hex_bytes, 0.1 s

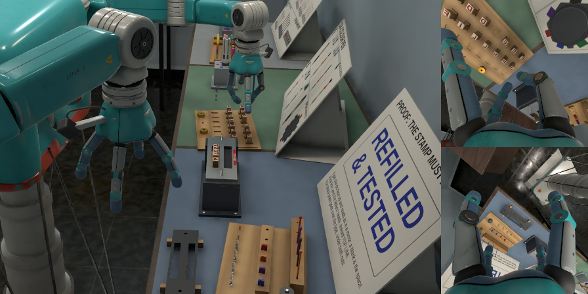R -118 427 659, 0 100 0, 9 0 100, 126, tips 0 -73 123, 72 0 123, 0 72 123, -72 0 123. L 86 546 1227, 1 100 -3, 100 0 5, 15, tips 0 14 123, 96 0 109, 0 -14 124, -93 0 112. Base. Camera 678, 2 49 87, 100 -5 0

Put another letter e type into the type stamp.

8008008008008008000008008008008008008008008008008008008008AD8448B88058187F5E20800800800800800800800800800800800800800800800
